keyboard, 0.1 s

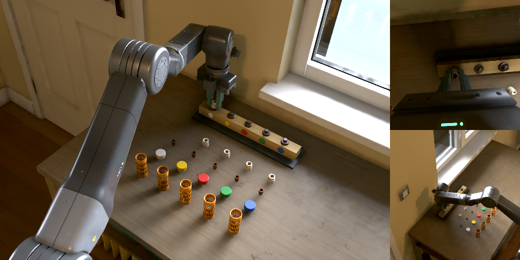R 86 878 1011, 0 100 -1, 81 -1 -58, 20. Base. Camera 940, 2 70 71, 100 -3 0

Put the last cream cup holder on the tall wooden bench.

> r3 x5
